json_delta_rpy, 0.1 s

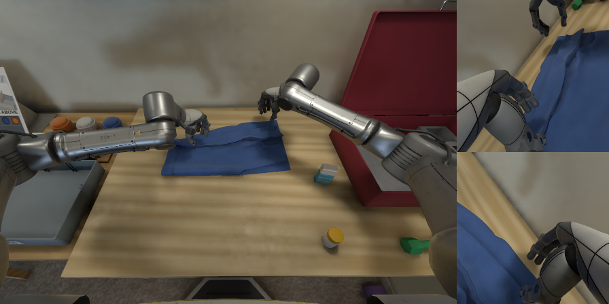R 751 -160 892, -1 0 -100, 90 44 -1, 45, tips 14 21 134, 25 81 136, 7 81 135, -12 81 131. L 623 108 890, 2 -1 -100, -87 49 -2, 45, tips 14 -20 134, 25 -81 135, 7 -81 135, -11 -82 132. Base. Head 0 50. Camera 133 0 1406, 63 0 -77, 0 -100 0

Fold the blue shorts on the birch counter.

{"right": {"position": {"x": -6.0, "y": -5.9, "z": 0.6}, "rotation": {"roll": -0.1, "pitch": 0.4, "yaw": -2.1}}, "left": {"position": {"x": 5.6, "y": 15.5, "z": 0.0}, "rotation": {"roll": 0.0, "pitch": 0.5, "yaw": 3.9}}}
